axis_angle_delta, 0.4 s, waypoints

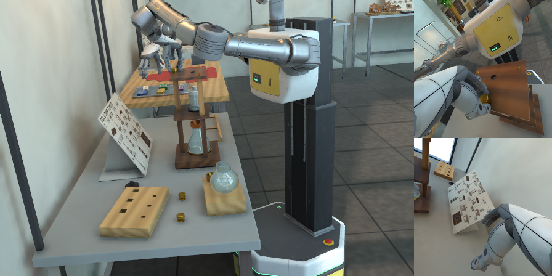R 441 -521 315, 0 0 -100, 92 39 0, 89, tips 10 -1 133, 26 104 135, 7 104 135, -11 44 71. L 479 -126 404, 0 0 -100, 97 23 0, 19, tips 15 -32 134, 26 -67 135, 6 -67 135, -12 -47 60. Base. Camera 1101 1451 727, -40 -85 -35, -89 45 -7

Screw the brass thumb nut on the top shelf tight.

right position: 0.0 0.1 0.1; rotation: -1.00 -0.06 0.03 0.1; gripper: 8.9; thumb: 0.0 0.0 0.0; index: 0.0 0.0 0.0; middle: 0.0 0.0 0.0; ring: 0.0 0.0 0.0
left position: 0.0 0.2 0.1; rotation: 0.00 0.00 1.00 44.2; gripper: 2.2; thumb: 0.0 0.2 0.0; index: 0.0 -0.2 0.0; middle: 0.0 -0.2 0.0; ring: 0.0 0.1 0.0
base: 0.0 -0.1 0.0
